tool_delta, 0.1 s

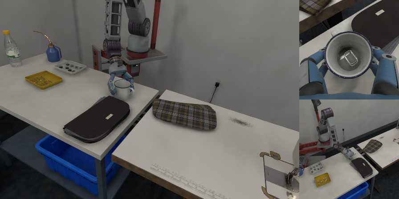R -95 509 831, 32 72 -61, -89 0 -46, 80, tips 18 -50 146, 18 46 147, -18 47 147, -18 -48 146. Base. Camera 549, 6 55 83, 100 -10 0

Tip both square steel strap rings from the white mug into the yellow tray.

R500500500500500500496t500507500i500502500m500501500r500499500 B500500500
